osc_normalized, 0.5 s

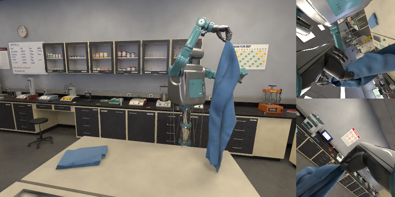R 498 -162 1013, 42 25 -87, 58 66 47, 0, tips 14 37 125, 21 47 125, 2 47 126. L 433 31 762, 54 -81 -21, 80 57 -15, 46, tips 15 -16 125, 21 -77 125, 4 -78 125. Base. Camera 1112 -1147 778, -85 49 -18, 49 87 1

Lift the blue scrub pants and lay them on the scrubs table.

[0.000, 0.000, 0.000, 0.000, 0.000, 0.000, 1.00, 0.000, 0.000, 0.000, 0.000, 0.000, 0.000, 0.000, 0.000, 0.000, 0.000, 0.000, 0.000, 0.000, 0.000, 0.000, 0.04, 0.000, 0.000, 0.000, 0.000, 0.000, 0.000, 0.000, 0.000, 0.000, 0.000, 0.000, 0.000]
